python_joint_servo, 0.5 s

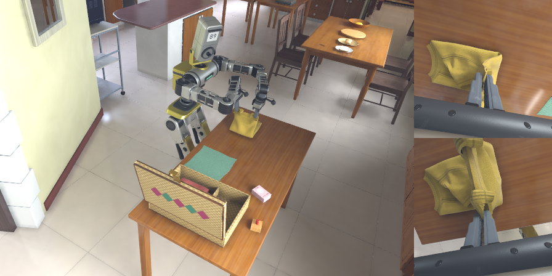R joints 85 4 -86 112 -103 97 108, 313 64 159, 18 3 -98, 0 -100 -3, 5. L joints 88 22 -86 88 -89 96 66, 456 64 159, -6 3 -100, 0 -100 -3, 6. Torso joints 386. Base. Camera 965 -1698 1287, -35 72 -60, 87 49 8
right.servo_j([1.489, 0.062, -1.494, 1.960, -1.802, 1.695, 1.879])
right.gripper.move(0.005)
left.servo_j([1.535, 0.375, -1.498, 1.532, -1.560, 1.679, 1.160])
left.gripper.move(0.006)
torso.move(0.386)
base.move(0.000, 0.000, 0.000)

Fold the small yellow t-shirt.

right.servo_j([1.432, -0.107, -1.562, 1.746, -1.870, 1.620, 1.841])
right.gripper.move(0.003)
left.servo_j([1.478, 0.528, -1.530, 1.590, -1.598, 1.644, 1.065])
left.gripper.move(0.003)
